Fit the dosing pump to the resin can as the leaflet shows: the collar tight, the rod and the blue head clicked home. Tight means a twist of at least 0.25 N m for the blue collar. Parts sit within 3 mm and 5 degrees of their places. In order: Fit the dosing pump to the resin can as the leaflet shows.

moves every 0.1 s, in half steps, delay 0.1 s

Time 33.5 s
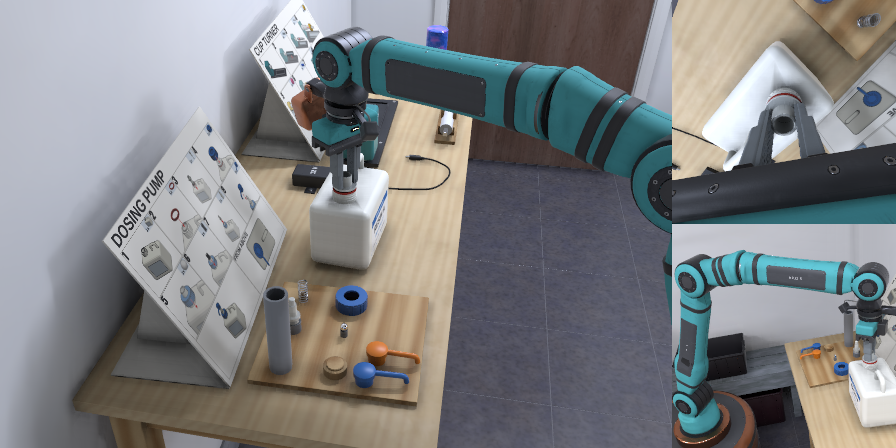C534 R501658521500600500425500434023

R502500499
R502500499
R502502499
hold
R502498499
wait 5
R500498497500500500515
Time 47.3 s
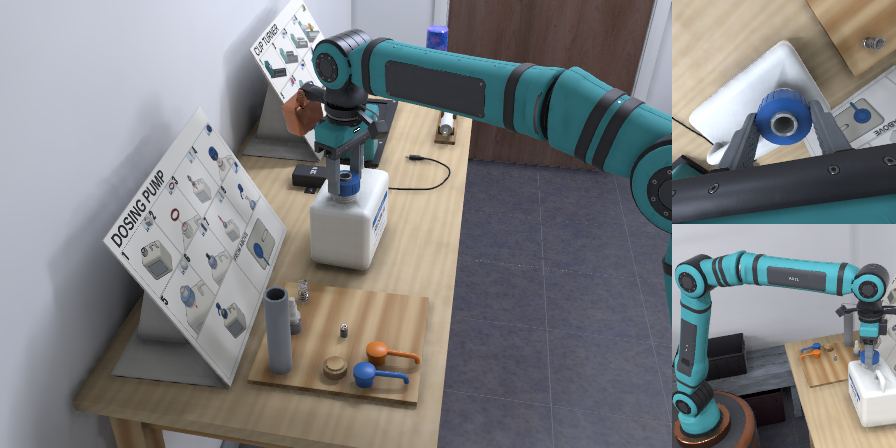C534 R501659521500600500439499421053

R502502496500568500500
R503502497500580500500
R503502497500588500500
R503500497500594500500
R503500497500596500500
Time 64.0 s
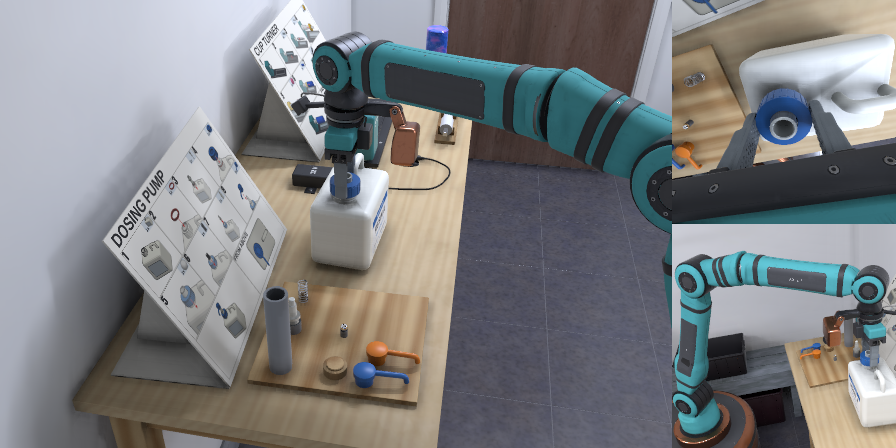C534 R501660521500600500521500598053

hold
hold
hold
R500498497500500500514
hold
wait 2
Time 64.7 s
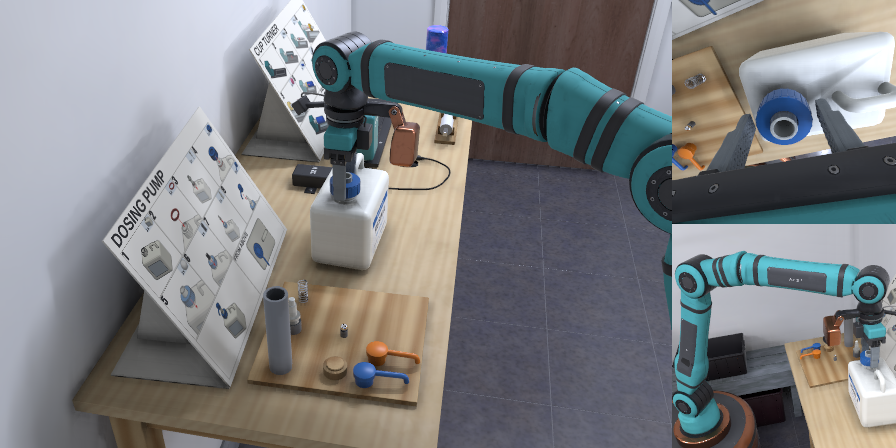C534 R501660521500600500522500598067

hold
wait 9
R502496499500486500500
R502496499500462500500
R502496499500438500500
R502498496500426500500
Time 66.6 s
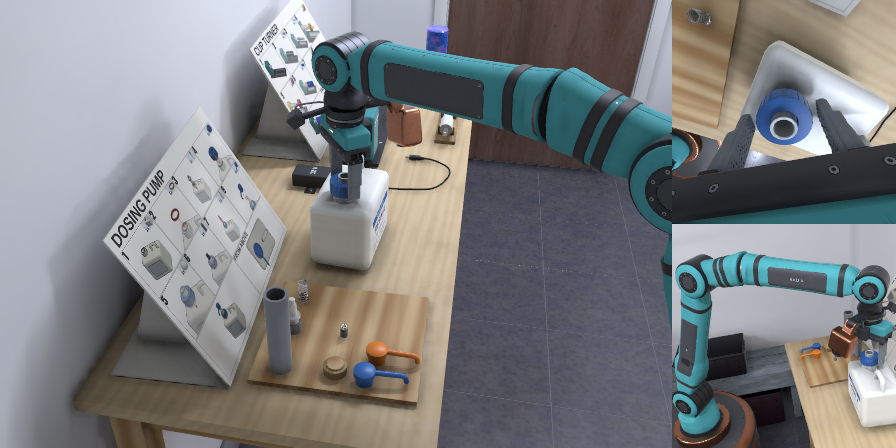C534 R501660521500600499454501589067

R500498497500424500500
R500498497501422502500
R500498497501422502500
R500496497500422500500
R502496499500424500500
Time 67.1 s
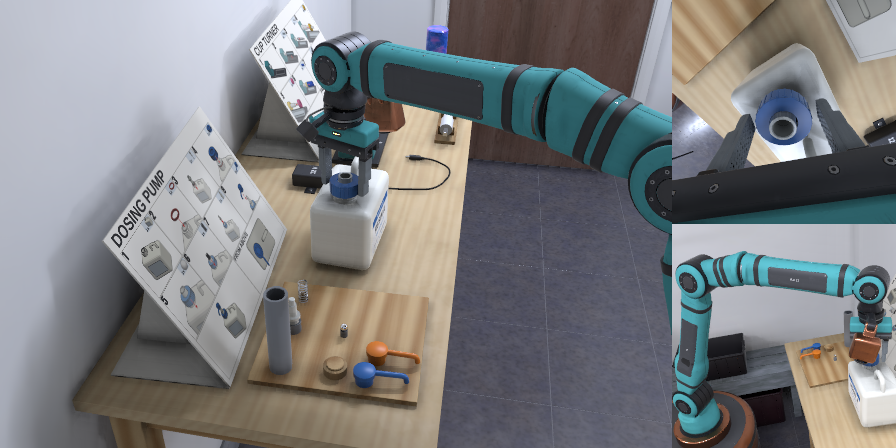C534 R501660521500600499413501549067

R500498497500424500500
R503498497500424500500
R502496496500422500500
R502496499500422500500
R502496499500422500500
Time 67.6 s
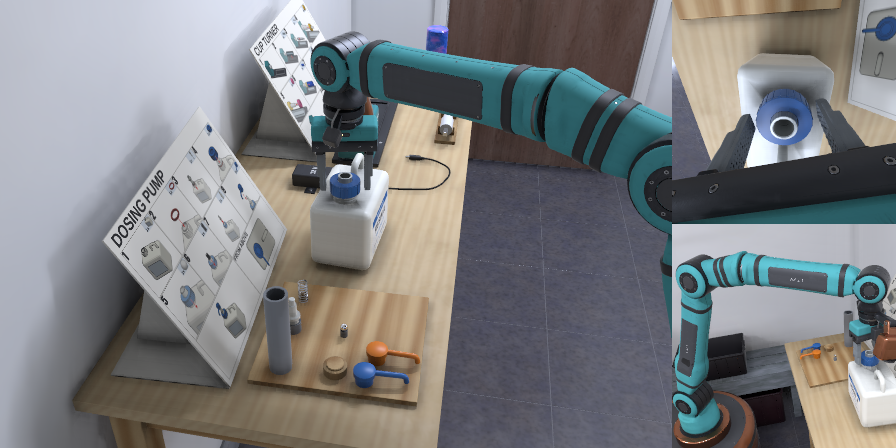C534 R501660521501600499400501493067

R502498499500424500500
R500498497500424500500
R500498497500424500500
R500496497498422501500
R503496497498422501500
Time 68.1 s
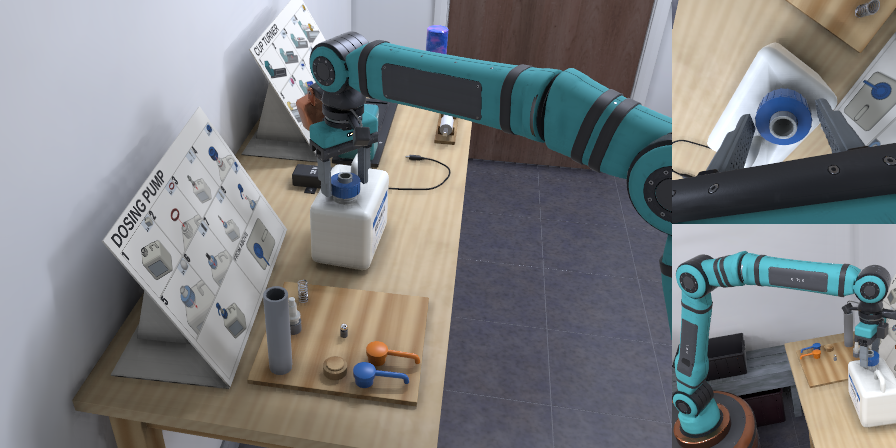C534 R501660521502600500421501439067

R503496497498422501500
R502498499500424500500
R502498499500424500500
R499498498500436500500
hold
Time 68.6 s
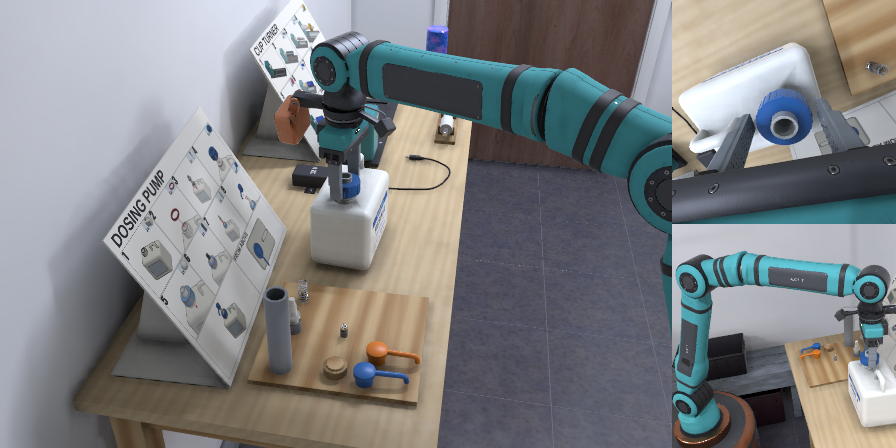C534 R501660521502600500467501406067

hold
R502498499500498500500
hold
hold
R502496496
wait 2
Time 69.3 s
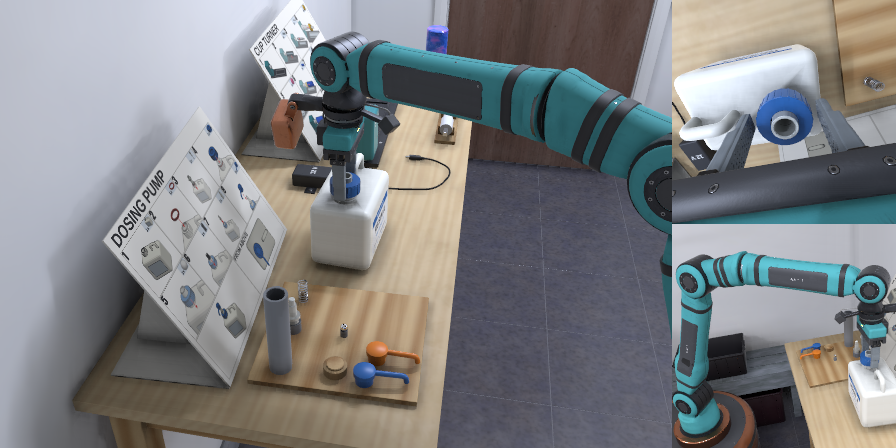C534 R501660521502600500478500402067

R500498497501500502496
hold
R502498499500500500496
R502496499
R502496499500500500496
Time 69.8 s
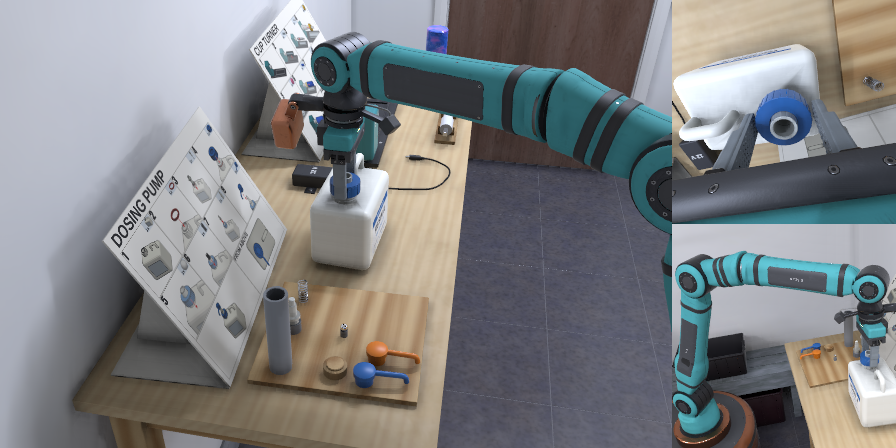C534 R501660521501600500478501402059

hold
R502496496500500500496
R500498497500500500500
R500498497500500500496
hold
hold
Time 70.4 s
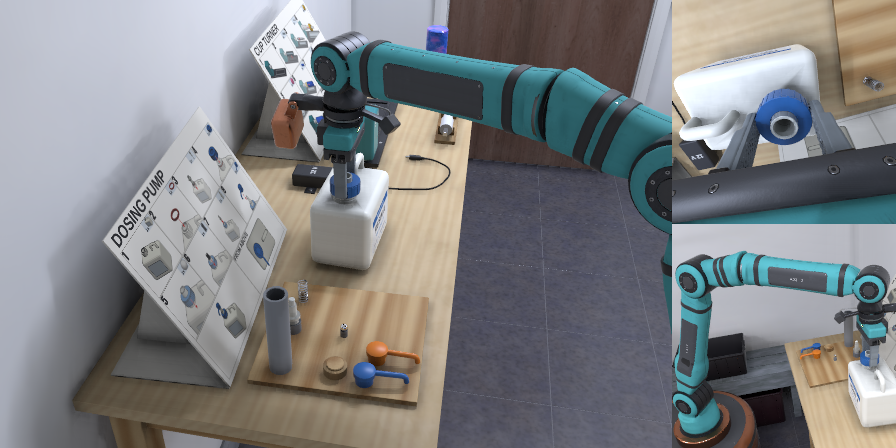C534 R501660521501600500478500402053

hold
hold
hold
hold
hold
hold
hold
hold
R502496499
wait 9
R500498497500518500500
R500498497500550500500
R500498497500580500500
R502498499501596502500
R502498499501598502500
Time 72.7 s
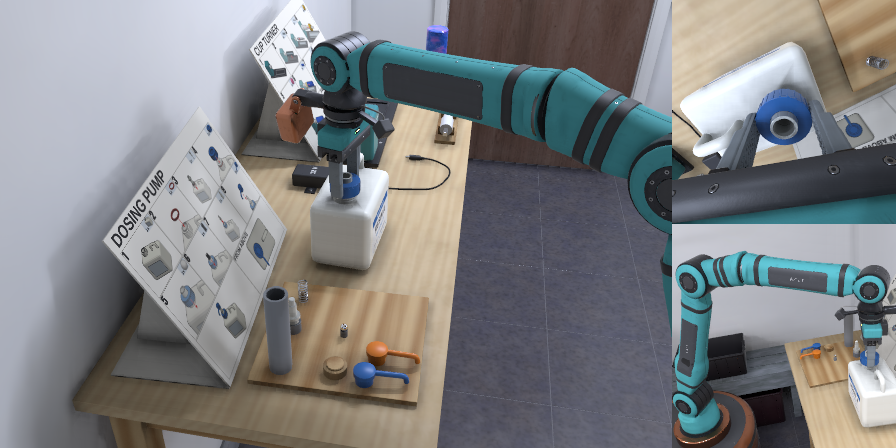C534 R501660521501600500450500414053

R502498496502600499500
R502498496502600499500
R502498496500600500500
R502496496500600500500
R500496497502600499500
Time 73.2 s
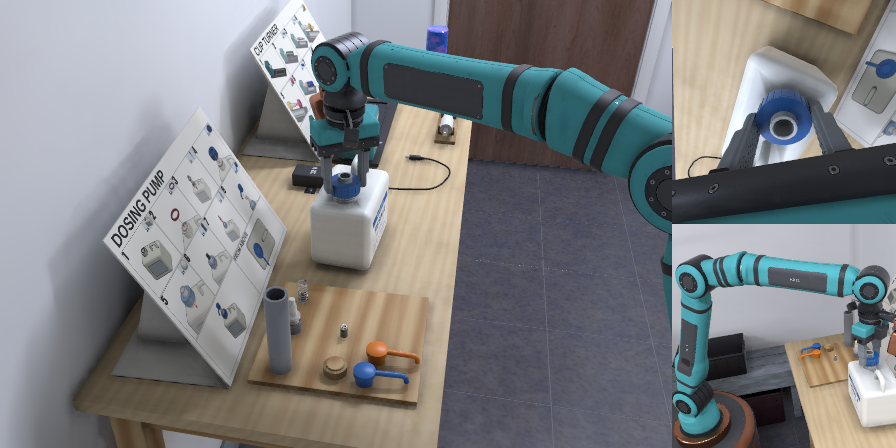C534 R501660521501600499404500471053

R500496497502600499500
R500496497502598499500
R500496497500598500500
R500496497500600500500
R500496497500600500500
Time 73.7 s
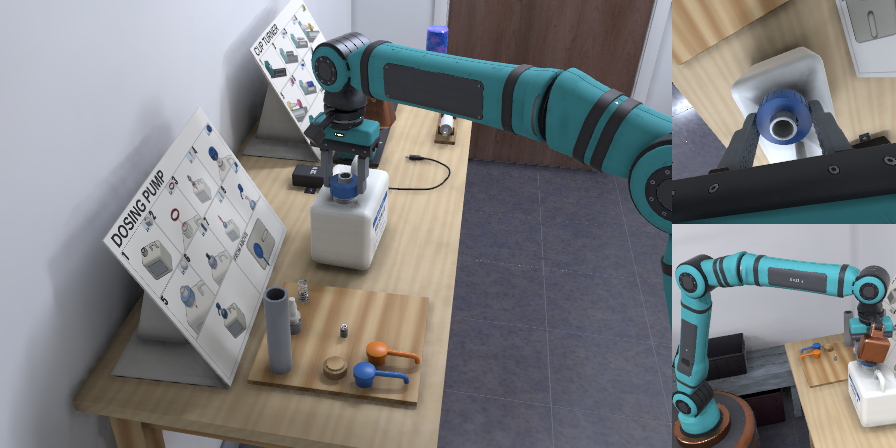C534 R501660521500600499410500543053

R500496497502600499500
R500496497502600499500
R500496497500600500500
R500496497500600500500
R502496499500600500500
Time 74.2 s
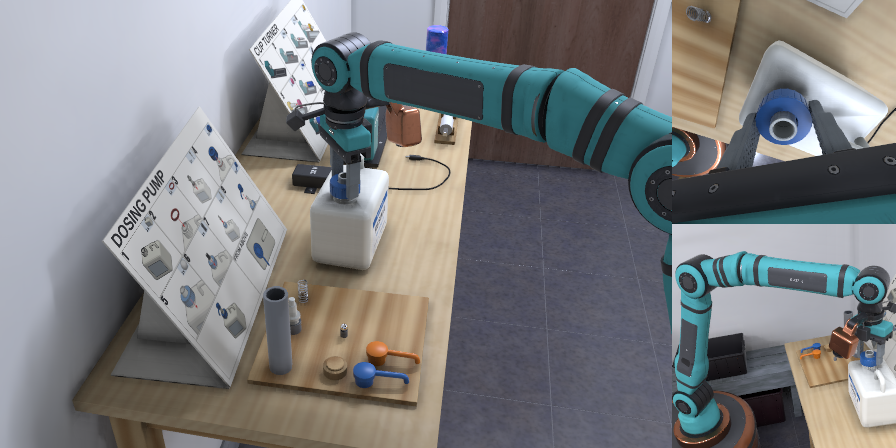C534 R501661521500600500464500593053

R502496499500600500500
R502496499501582502500
R500496497501550502500
hold
hold
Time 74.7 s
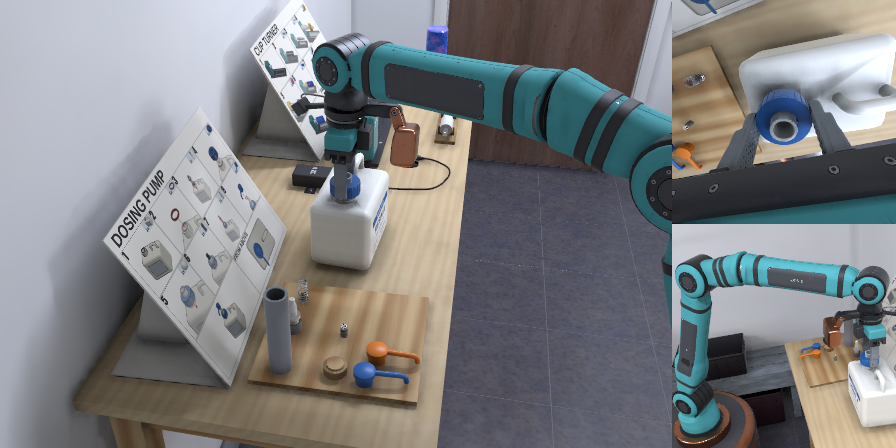C534 R501661521499600500522500598053

hold
R500498497500500500514
hold
hold
hold
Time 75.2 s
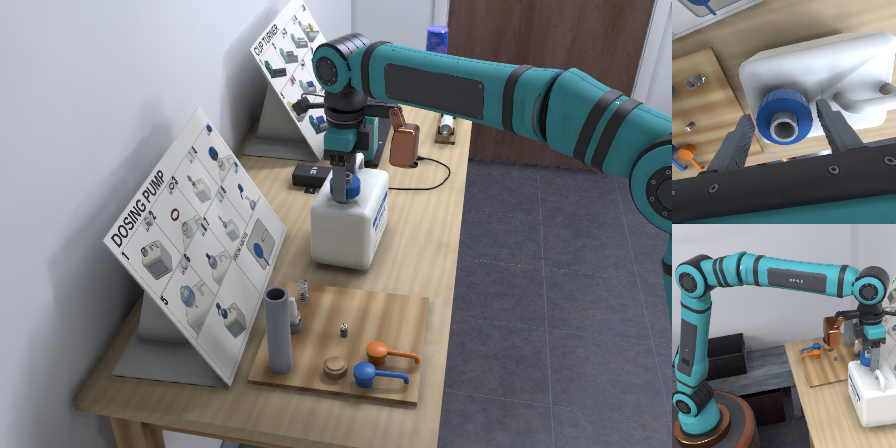C534 R501661521499600500522501597067

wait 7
R502496499500486500500
R502496499500462500500
R503496497500438500500
R502498496500426500500
R502498496500422500500
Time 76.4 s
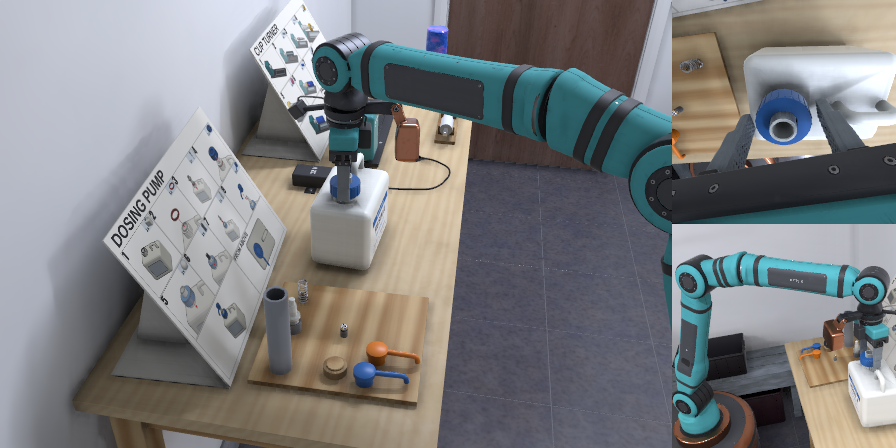C534 R501661521500600499499501600067

R500498497500422500500
R502496499500422500500
R502496499500424500500
R502496499500424500500
R500498497500424500500
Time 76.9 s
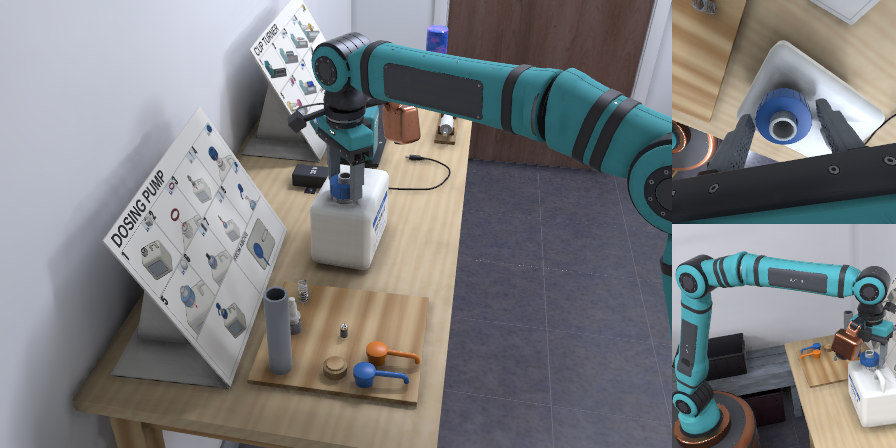C534 R501661521500600499444501583067

R500498497501422502500
R502496496501422502500
R502496496501422502500
R502496496500424500500
R500498497500424500500
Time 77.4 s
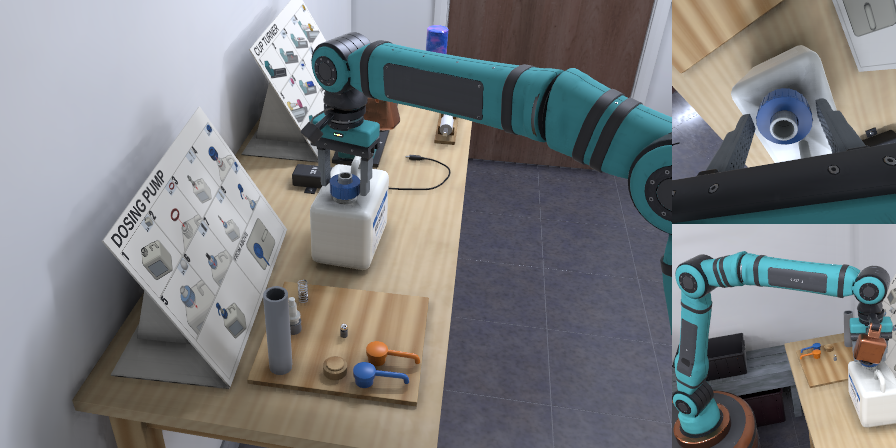C534 R501661521500600499408501538067

R502498499500424500500
R502498499500422500500
R502496499500422500500
R502496499500422500500
R500496497500424500500
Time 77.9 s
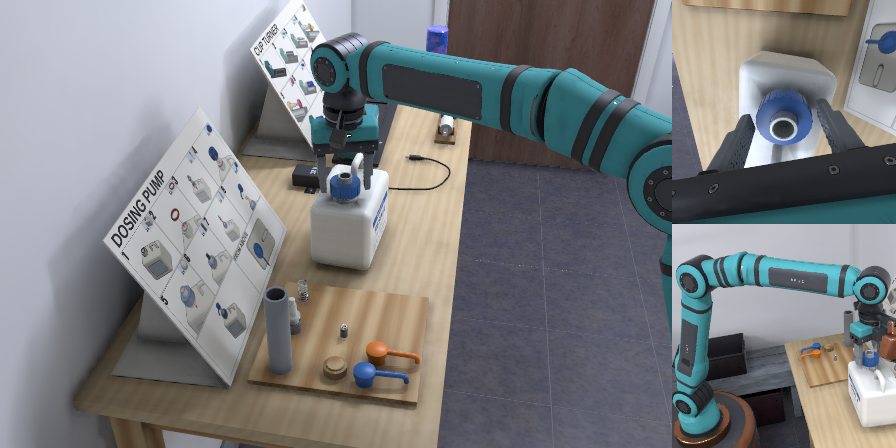C534 R501661521501600499402501481067

R502498496500424500500
R500498497500424500500
R502498499500422500500
R502496499500422500500
R502496499500422500500
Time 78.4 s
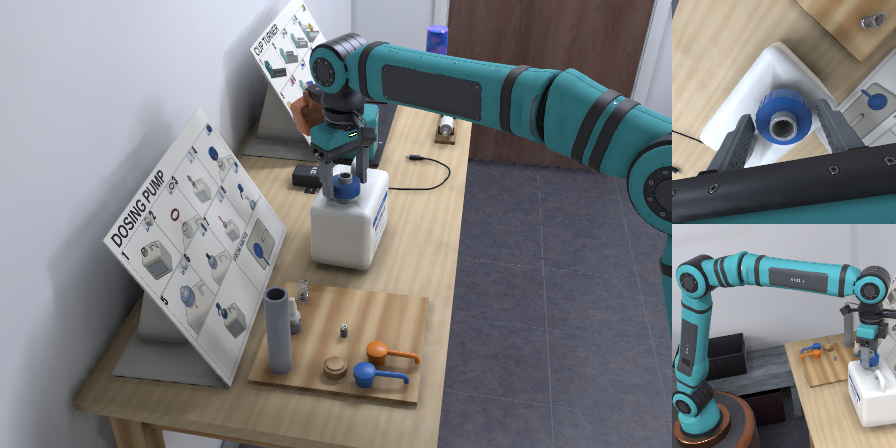C534 R501661521502600500428501430067

R502496499500422500500
R502498499498424501500
R502498499498438501500
R502498499500462500500
hold
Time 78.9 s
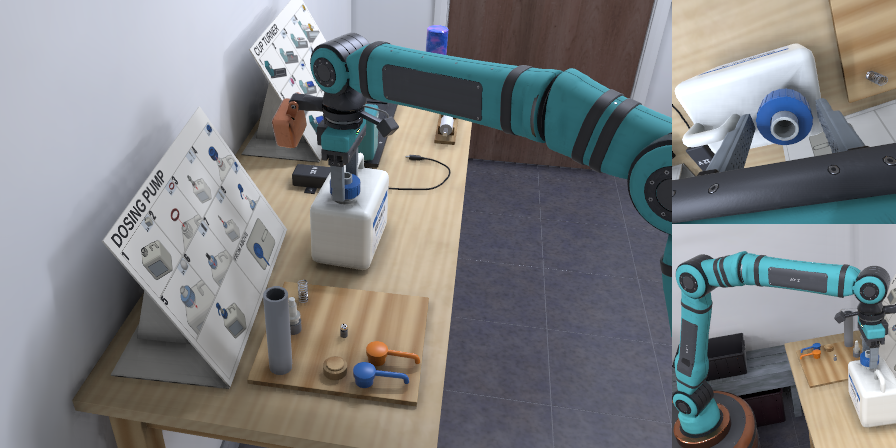C534 R501661521501600500474501403067

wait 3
R502496496
hold
hold
R500498497500500500496
hold
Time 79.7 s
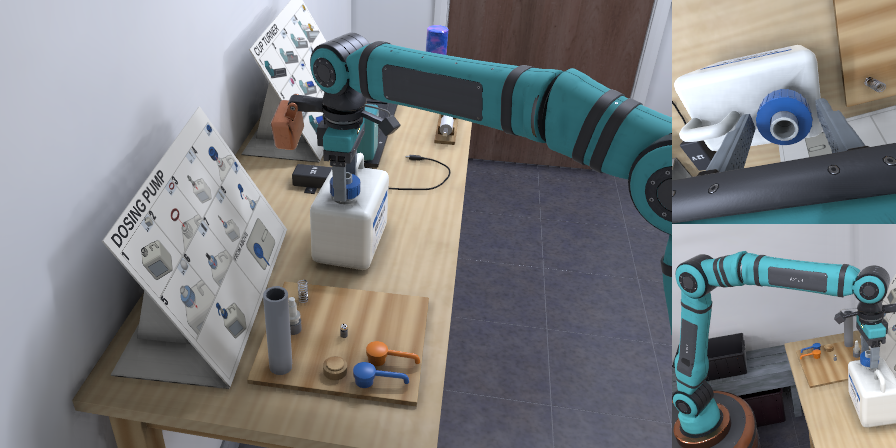C534 R501661521502600501478501403067

R500498497500500500496
hold
R502496499500500500496
hold
R502496499500500500496
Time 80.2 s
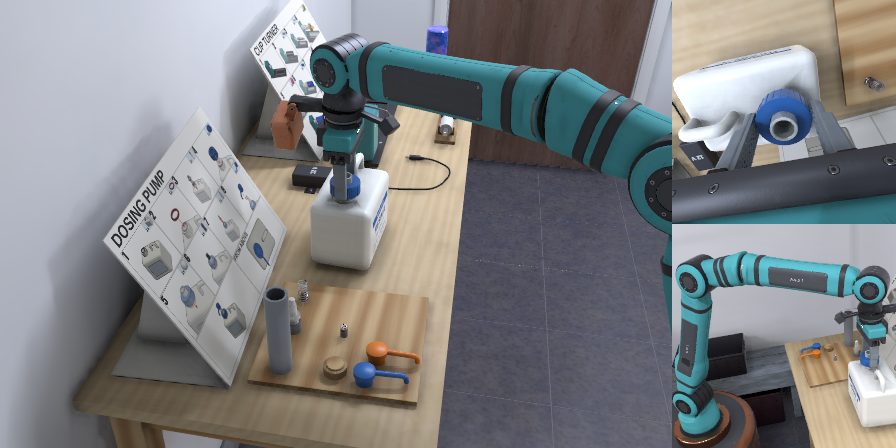C534 R501661521502600501478501403055

R500498497
R500498497501500502496
hold
hold
R500498497500500500500
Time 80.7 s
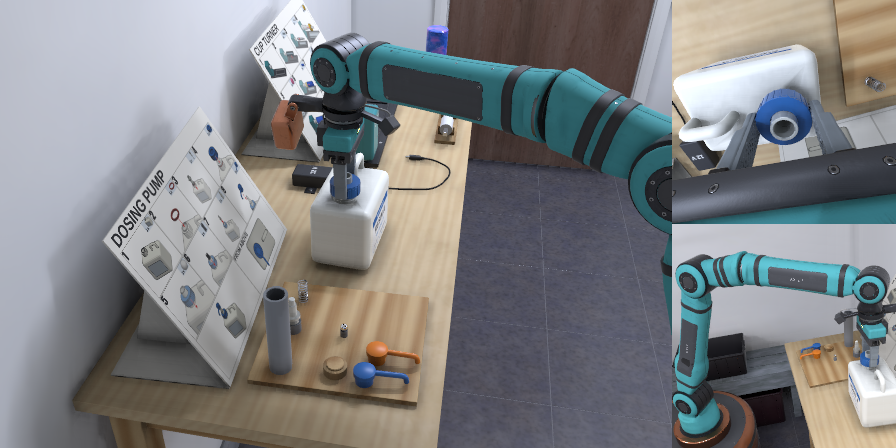C534 R501661521502600501478501402053

hold
hold
hold
hold
hold
hold
hold
R502496499
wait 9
R500498497500518500500
R500498497500550500500
R500498497500580500500
R500498497500596500500
R500498497500598500500
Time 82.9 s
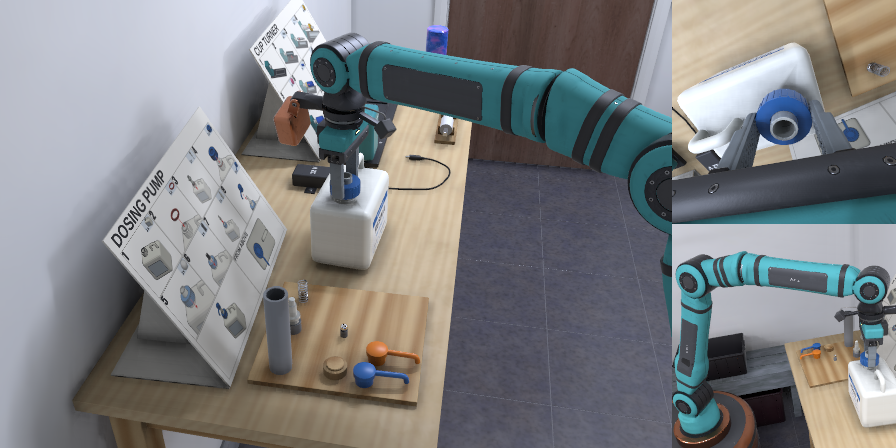C534 R501661521502600500456501410053

R500498497500600500500
R502498499501600502500
R502498496501600502500
R502498496501600502500
R502498496500600500500
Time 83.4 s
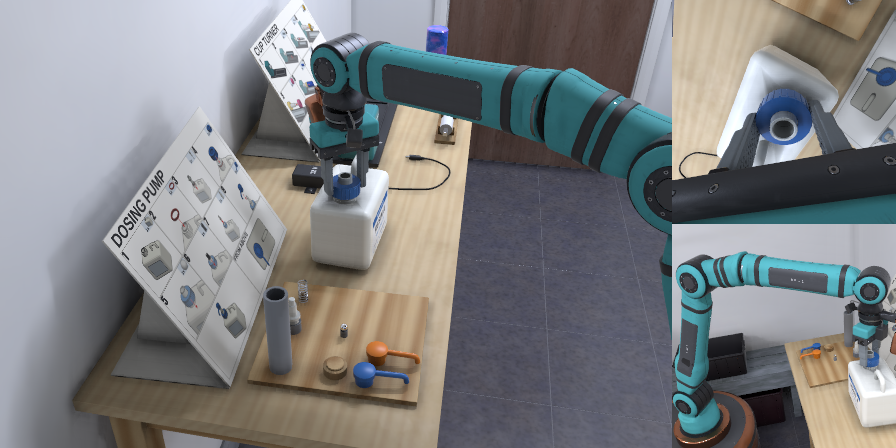C534 R501661521501600499407501464053

R500496497500600500500
R499496498500598500500
R499496498500598500500
R499496498500600500500
R500496497501600502500
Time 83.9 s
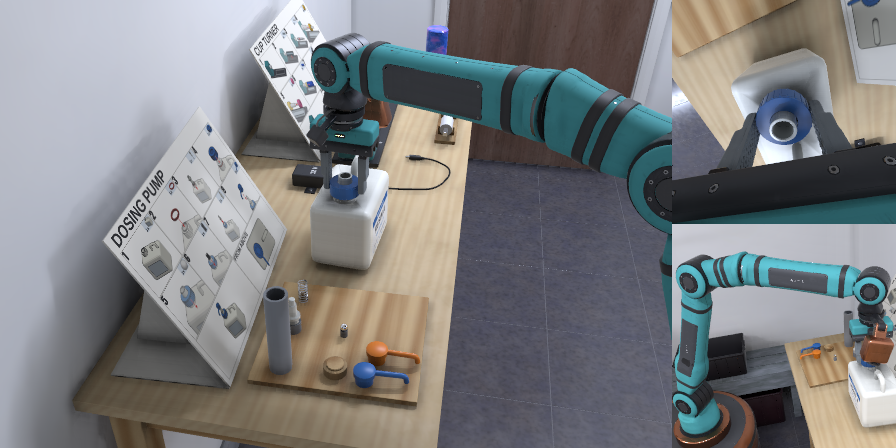C534 R501661521501600499407501537053

R500496497501600502500
R500496497500600500500
R500496497502600499500
R500496497502600499500
R502496499503600500500
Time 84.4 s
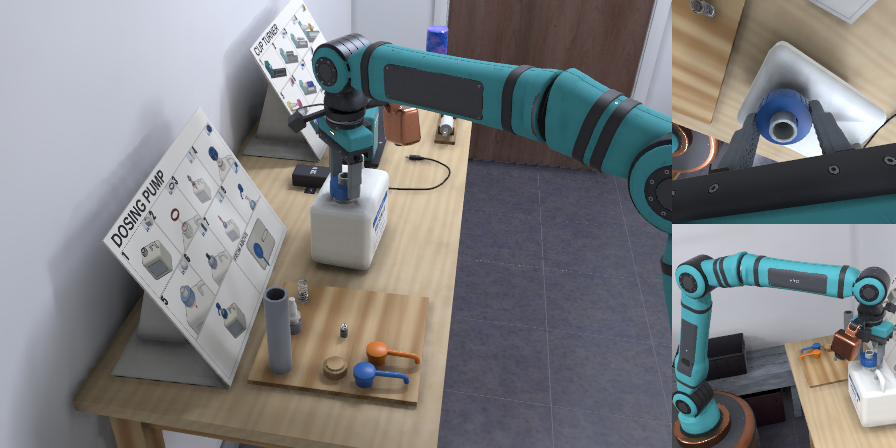C534 R501661521500600499457501590053

R502496499501600502500
R502496499501582502500
R502496499501550502500
hold
hold
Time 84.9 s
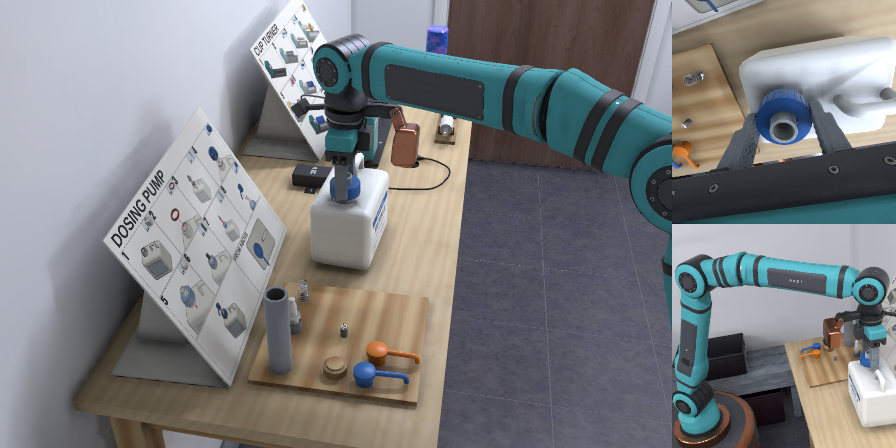C534 R501661521499600499521501598053

R502496499502500499500
hold
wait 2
R500498497500500500514
hold
hold
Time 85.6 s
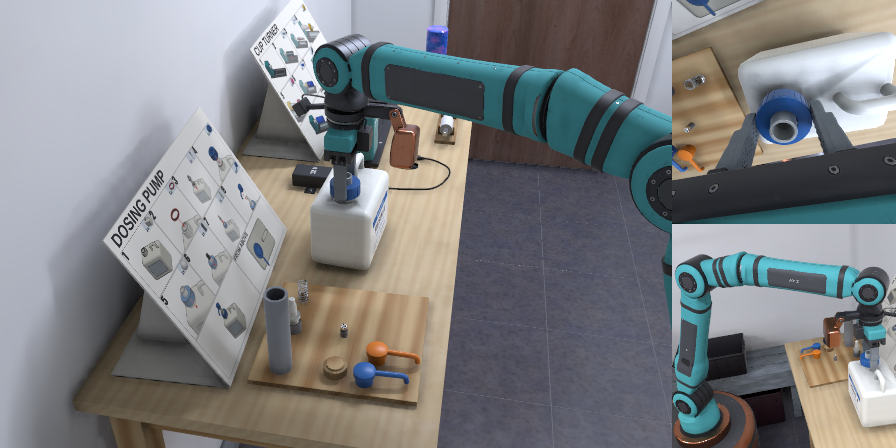C534 R501661521499600499522501597065

hold
R502496499
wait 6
R502498496500486500500
R502498496500462500500
R502498496500438500500
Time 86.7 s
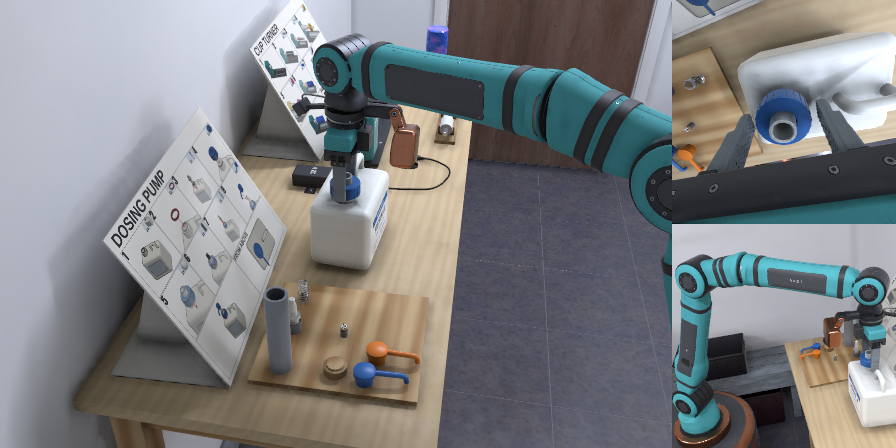C534 R501661521499600499521501598067

R500496497500426500500
R500496497500422500500
R500496497500422500500
R503498497500422500500
R503498497500424500500
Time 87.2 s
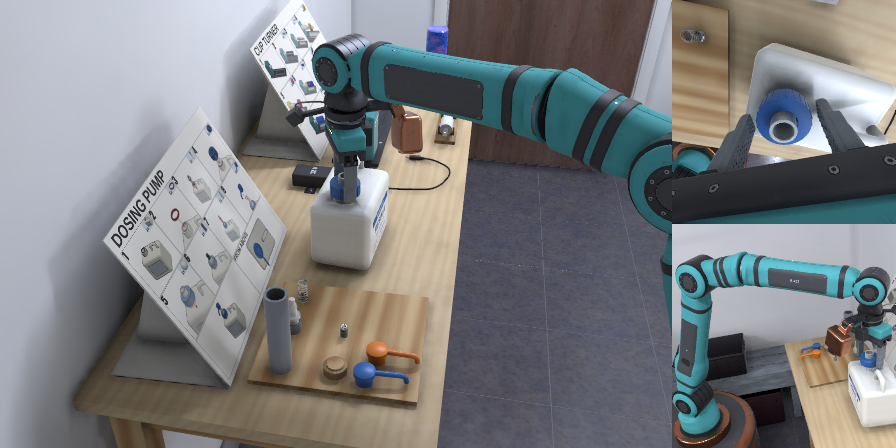C534 R501661521500600499470501595067

R503498497500424500500
R500496497500424500500
R500496497500422500500
R500496497501422502500
R502498499501422502500
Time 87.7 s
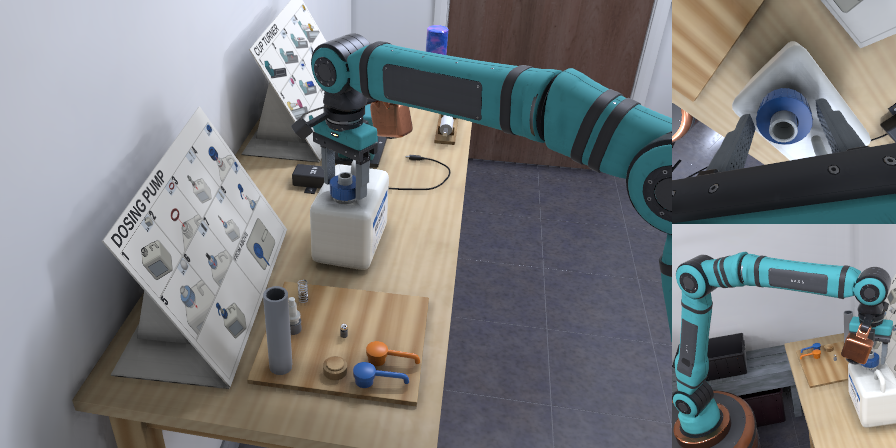C534 R501661521501600498423502564067

R502498499501424502500
R500498497500424500500
R500498497500424500500
R500496497500422500500
R503496497500422500500
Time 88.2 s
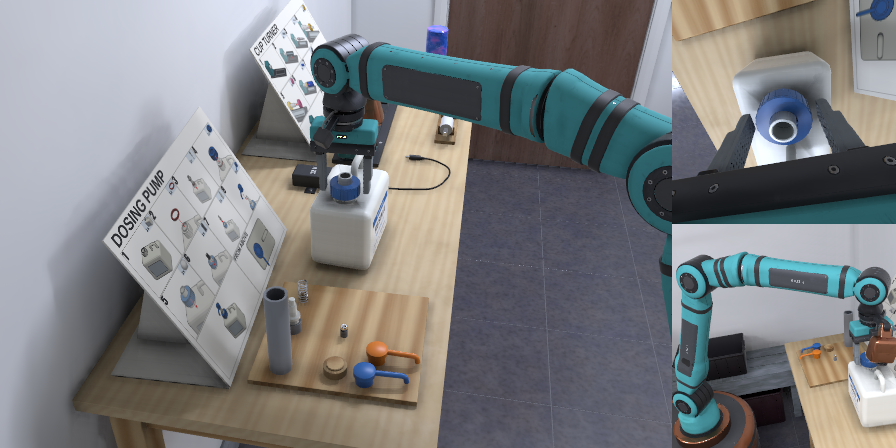C534 R501661521501600499401501511067

R503496497500422500500
R502498499500424500500
R502498499500424500500
R500498497500422500500
R500496497500422500500
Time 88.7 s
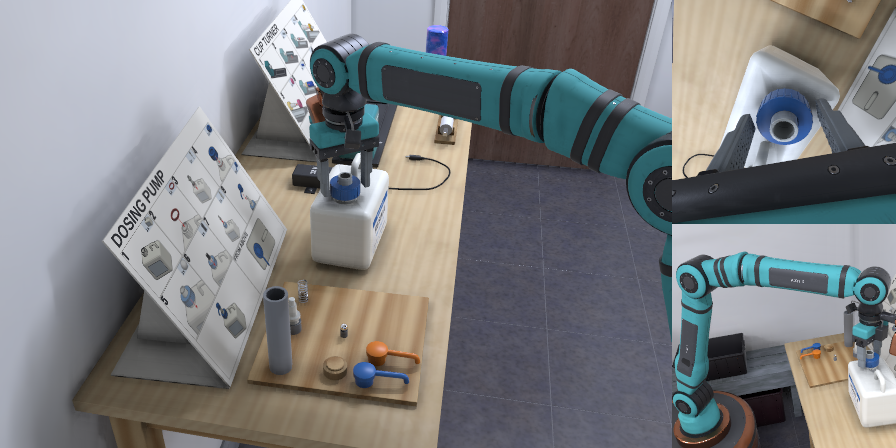C534 R501661521502600500411502454067

R500496497500422500500
R502496499500424500500
R502498499500424500500
R502496499498424501500
R500496497498436501500
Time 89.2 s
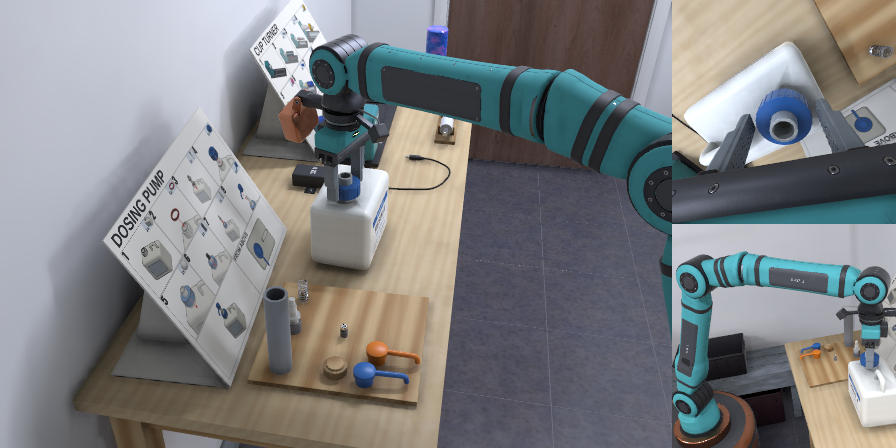C534 R501661521502600501451502413067

R502496499500460500500
hold
R500498497500498500500
R500498497
hold
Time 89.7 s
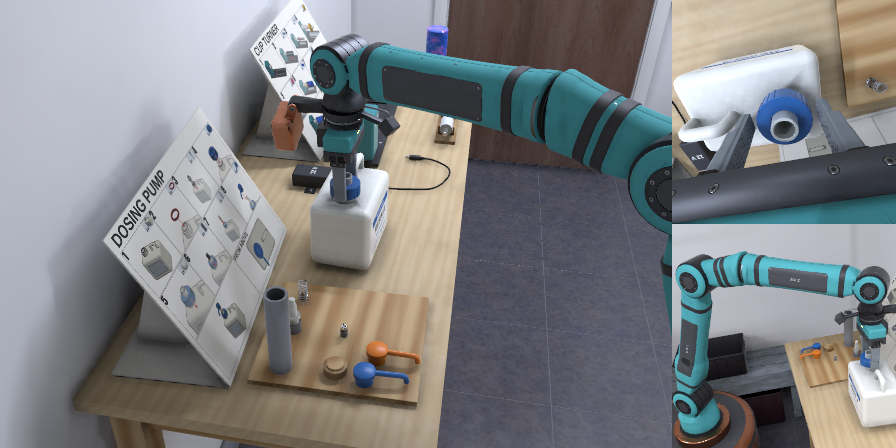C534 R501661521502600501478501402067

hold
hold
R502498496500500500496
hold
R500498497500500500496
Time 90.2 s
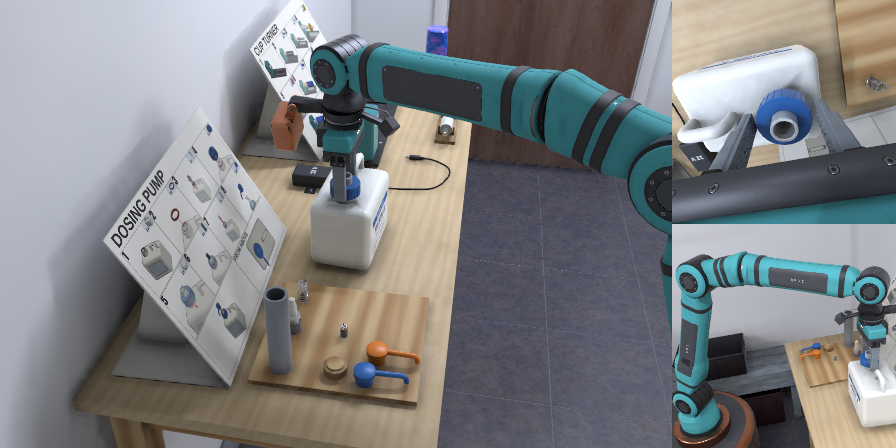C534 R501661521502600501478501403063

R502496499
R502496499500500500496
hold
R500496497500500500496
hold
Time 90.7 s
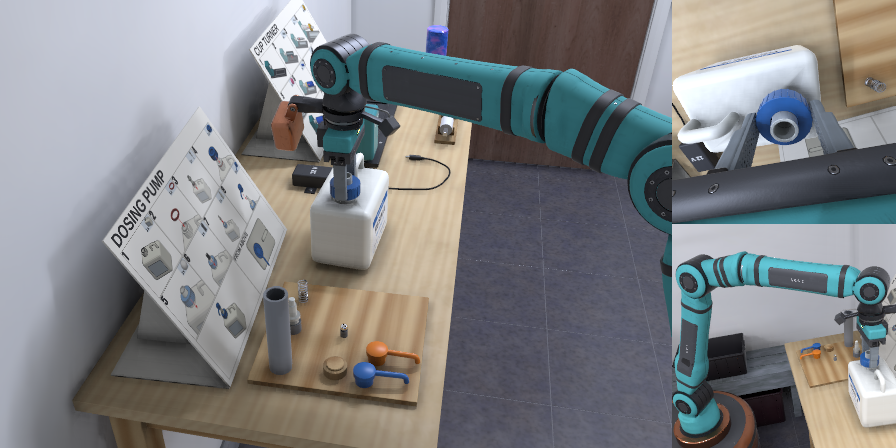C534 R501661521502600500478501403053

R500498497500500500496
hold
hold
hold
hold
hold
hold
hold
hold
R502496499
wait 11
R500496497501518502500
R500498497503550500500
R500498497503580500500
R500498497502596499500
R502498499502600499500
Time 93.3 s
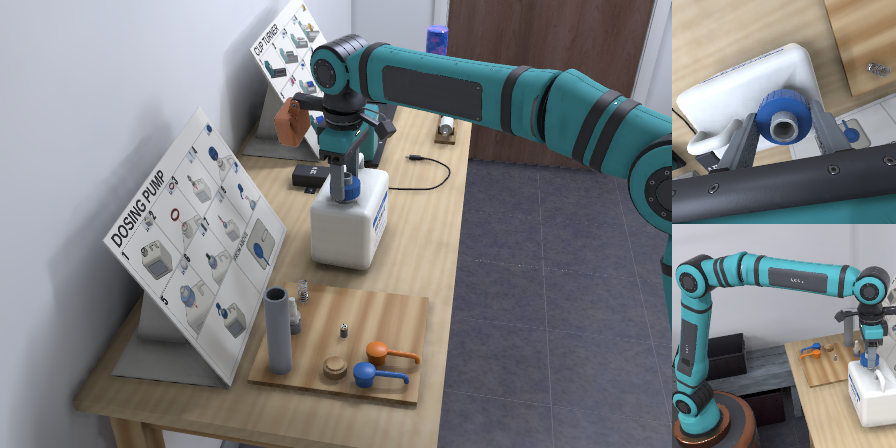C534 R501661521502600500456501410053

R502498499502600499500
R502498496502600499500
R502496496502598499500
R502496496502598499500
R502496496502600499500
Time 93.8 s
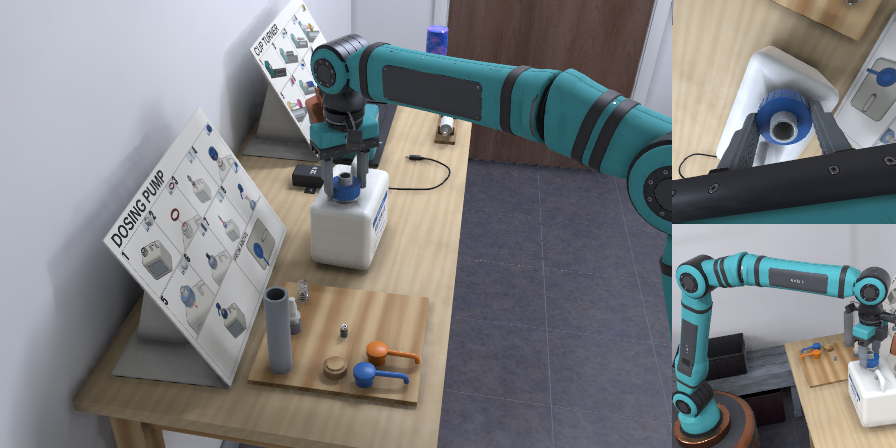C534 R501661521501600499407501464053

R500496497502600499500
R500496497502600499500
R500496497502600499500
R500496497502600499500
R500496497500600500500
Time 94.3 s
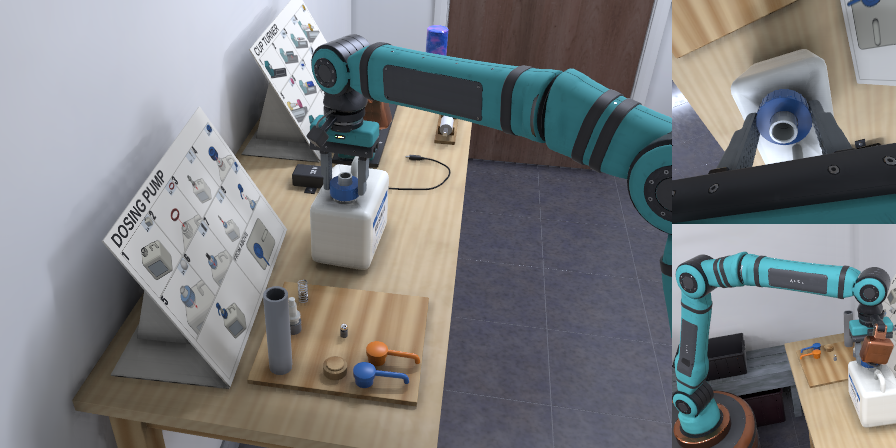C534 R501661521500600499410501544053

R500496497500600500500
R500496497500600500500
R500496497500600500500
R500496497500598500500
R500496497500598500500
